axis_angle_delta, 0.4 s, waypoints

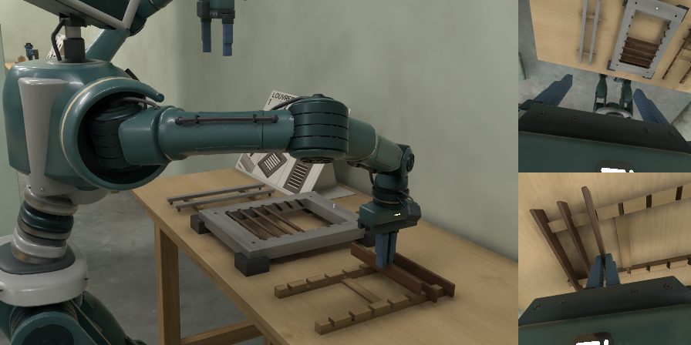R 530 -326 864, 0 1 -100, -100 0 0, 6. L 404 189 1242, 0 0 -100, 0 -100 0, 110. Base. Camera -176 -1083 1344, 46 84 -29, 88 -48 1

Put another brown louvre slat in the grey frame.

right position: -0.8 4.5 3.9; rotation: -0.14 0.95 0.29 0.1; gripper: 0.0
left position: 0.0 0.0 0.0
base: 0.0 0.0 0.0
